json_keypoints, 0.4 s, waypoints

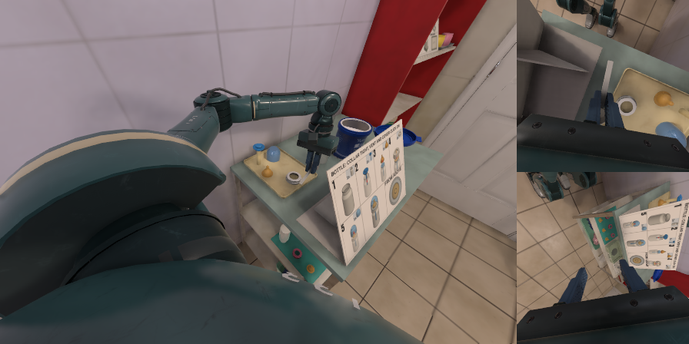R 348 -286 298, 25 51 -82, 11 83 55, 59. L 486 285 147, -16 -14 -98, -16 98 -12, 9. Base. Head 51 44. Camera 81 64 537, 45 56 -69, 78 -63 0
{"right": {"points": [318.9, -347.3, 396.7, 343.9, -318.6, 276.3, 352.9, -253.3, 319.6]}, "left": {"points": [505.4, 302.5, 263.9, 483.8, 299.6, 145.0, 488.5, 271.3, 148.3]}, "base": [0.0, 0.0, 0.000], "head": [0.893, 0.760]}

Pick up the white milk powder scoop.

{"right": {"points": [342.9, -309.8, 385.6, 381.0, -229.4, 301.3, 393.6, -206.2, 344.2]}, "left": {"points": [493.4, 312.6, 360.1, 481.4, 288.8, 242.4, 488.0, 265.0, 249.3]}, "base": [0.0, 0.2, 0.000]}
